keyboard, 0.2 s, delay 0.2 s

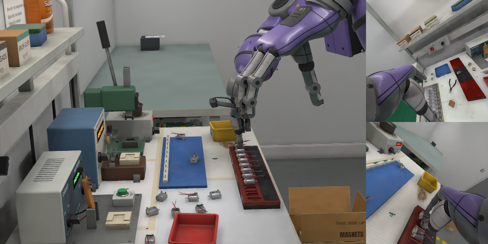R 154 529 1566, 8 100 2, 3 -2 100, 7, tips 15 32 124, 16 63 125, 6 45 64, -10 43 56. L 133 200 766, 0 100 0, 95 0 32, 96, tips 15 12 123, 21 -106 124, 4 -106 125, -13 -107 122. Base. Camera 570, -1 28 96, 100 3 0

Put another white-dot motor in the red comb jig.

R> f1 x7
